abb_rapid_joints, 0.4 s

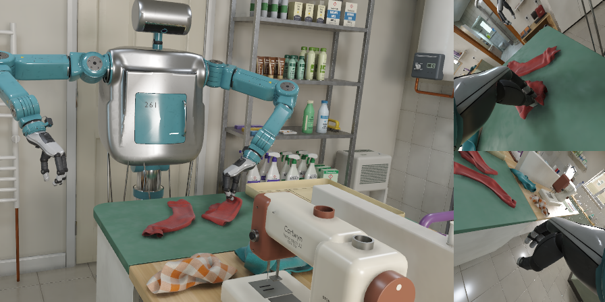R joints 27 90 -43 108 96 -35 -21, 407 -414 1002, 0 0 -100, 84 53 0, 35, tips 15 22 124, 21 72 126, 4 72 126. L joints 80 53 -112 101 108 -26 -49, 409 171 911, 1 -5 -100, -22 97 -5, 0, tips 13 -40 126, 21 -53 126, 2 -52 126. Torso joints 404. Base. Camera 1829 -559 1417, -88 43 -21, 43 90 7
T_ROB_R: MoveAbsJ [26.5,89.5,-43.2,108.0,96.2,-35.5,-21.2], vmax, fine, tool0;
T_ROB_R: g_MoveTo 35.5;
T_ROB_R: Set_thumb [15.0,21.5,124.4];
T_ROB_R: Set_index [21.4,71.7,125.5];
T_ROB_R: Set_middle [3.9,72.3,125.5];
T_ROB_L: MoveAbsJ [80.4,52.5,-112.3,101.3,107.6,-26.1,-48.6], vmax, fine, tool0;
T_ROB_L: g_MoveTo 0.0;
T_ROB_L: Set_thumb [12.8,-40.4,125.9];
T_ROB_L: Set_index [20.5,-52.5,126.0];
T_ROB_L: Set_middle [1.9,-51.6,126.3];
Set_torso [403.8];
Set_base [0.0,0.0,0.0];

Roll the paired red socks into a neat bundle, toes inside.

T_ROB_R: MoveAbsJ [26.5,89.5,-43.2,108.1,96.2,-35.5,-21.2], vmax, fine, tool0;
T_ROB_R: g_MoveTo 35.4;
T_ROB_R: Set_thumb [14.9,21.1,124.6];
T_ROB_R: Set_index [21.3,72.3,125.5];
T_ROB_R: Set_middle [3.8,72.2,125.0];
T_ROB_L: MoveAbsJ [80.8,53.8,-107.9,102.2,111.4,-27.7,-49.8], vmax, fine, tool0;
T_ROB_L: Set_thumb [19.0,-80.6,107.2];
T_ROB_L: Set_index [19.2,-29.7,114.6];
T_ROB_L: Set_middle [4.6,-38.0,119.3];
Set_base [0.0,0.2,0.0];
